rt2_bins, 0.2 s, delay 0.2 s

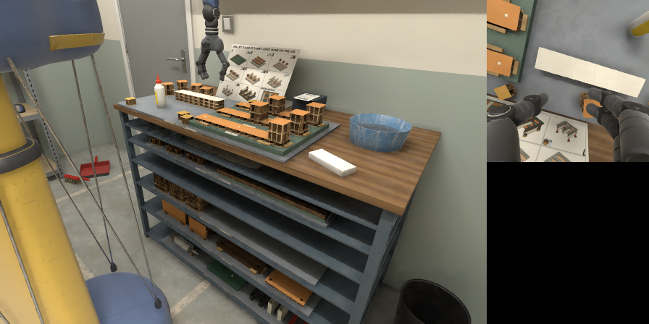R 773 -226 1027, -2 0 -100, 16 99 0, 69, tips 0 -47 177, 15 45 178, -15 45 178. Base. Camera -487 -734 1267, 85 24 -46, 28 -96 1

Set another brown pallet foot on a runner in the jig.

0 140 141 119 128 128 130 138 128 128 128 128 128 128 128 128 128 128 128 128
